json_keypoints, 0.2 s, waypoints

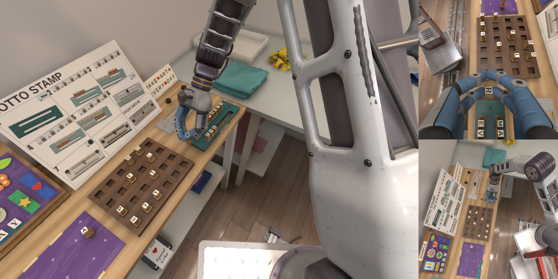R 665 280 99, -50 29 -82, 51 86 0, 0, tips 18 -6 146, 18 4 146, -18 13 146, -18 -12 146. Base. Head 2 52. Camera 278 193 578, 61 2 -79, 4 -100 0
{"arm": {"points": [724.3, 244.9, 197.1, 659.5, 271.5, 99.2, 669.7, 288.7, 99.1], "thumb": [18.4, -6.3, 145.6], "index": [18.4, 3.8, 145.9], "middle": [-18.4, 12.6, 146.1], "ring": [-18.4, -11.6, 146.0]}, "base": [0.0, 0.0, 0.000], "head": [0.040, 0.910]}

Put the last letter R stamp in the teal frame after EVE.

{"arm": {"points": [765.0, 210.7, 196.4, 701.3, 237.6, 97.8, 711.8, 255.0, 97.9], "thumb": [18.4, 8.1, 137.7], "index": [18.4, -18.8, 132.0], "middle": [-18.4, -11.2, 134.3], "ring": [-18.4, 12.7, 133.4]}, "head": [0.042, 0.910]}
